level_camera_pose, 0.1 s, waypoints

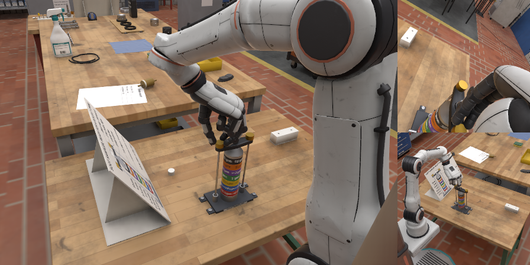R 72 469 689, 0 100 1, 99 0 16, 14, tips 21 49 176, 33 81 178, 8 87 177, -14 61 80, -31 59 72. Base. Camera 725, 2 55 84, 100 -3 0
R518617422500600501599500516014t500500500i500500500m500500500r500500500l500500500 B500500500

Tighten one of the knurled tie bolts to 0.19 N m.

R518618422500600500600500499000t501512496i500496498m500495498r499500500l501499501
